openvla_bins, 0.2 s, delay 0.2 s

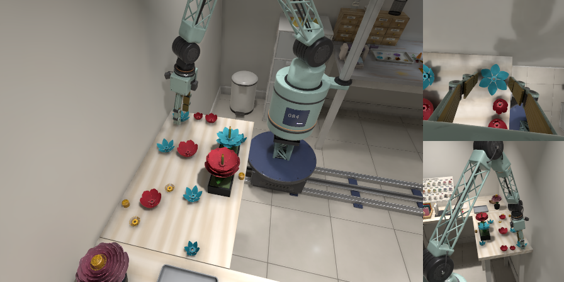R -148 -134 1210, -14 67 73, 32 -67 67, 95. Base. Camera 788, 0 -71 -70

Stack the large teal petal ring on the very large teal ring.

128 128 128 128 128 128 131 128 128 128
